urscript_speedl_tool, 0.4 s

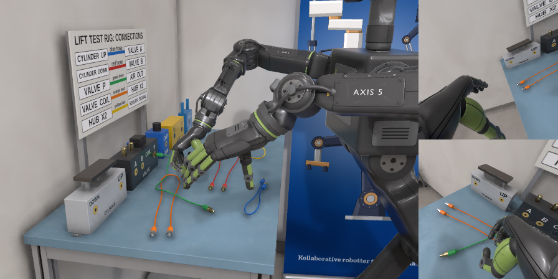R -54 410 1028, 18 91 -38, -98 14 -12, 9, tips 17 29 107, 18 64 108, 6 43 74, -10 40 66, -22 39 59. L 19 283 676, -13 97 21, 99 14 -1, 96, tips 15 12 123, 21 -106 124, 4 -106 125, -13 -107 122, -28 -104 102. Base. Camera 487, 0 29 96, 100 0 0

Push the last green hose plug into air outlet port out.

speedl(in_tool([0.072, -0.014, 0.050, 0.15, -0.05, -0.67]), a=5) # right
rq_move(230) # right
set_thumb([0.000, 0.000, 0.000]) # right
set_index([0.000, 0.000, 0.000]) # right
set_middle([0.000, 0.000, 0.000]) # right
set_ring([0.000, 0.000, 0.000]) # right
set_little([0.000, 0.000, 0.000]) # right
speedl(in_tool([0.000, 0.000, 0.000, 0.00, 0.00, 0.00]), a=5) # left
rq_move(0) # left
set_thumb([0.000, 0.000, 0.000]) # left
set_index([0.000, 0.000, 0.000]) # left
set_middle([0.000, 0.000, 0.000]) # left
set_ring([0.000, 0.000, 0.000]) # left
set_little([0.000, 0.000, 0.000]) # left
set_base([0.000, 0.000, 0.000])
